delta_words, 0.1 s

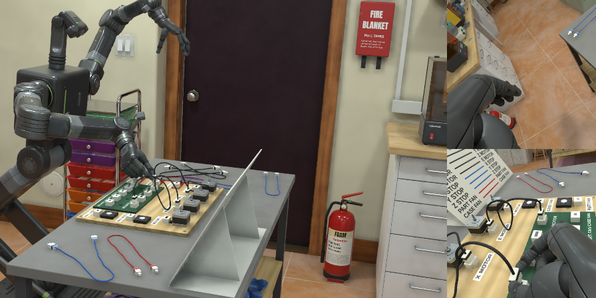R -201 572 1833, 74 64 -19, -23 -2 -97, 5, tips 14 33 123, 15 62 125, 6 45 62, -10 43 56, -22 42 50. L -201 236 2484, 0 100 0, -97 0 24, 96, tips 15 12 123, 21 -106 124, 4 -106 125, -13 -107 122, -28 -104 102. Base. Camera 1498, 1 25 97, 100 -5 0

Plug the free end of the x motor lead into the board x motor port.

R right 0 tipaway 0 close 5t502508498i501491498m500500500r500499500l500500500 L right 0 B500500500
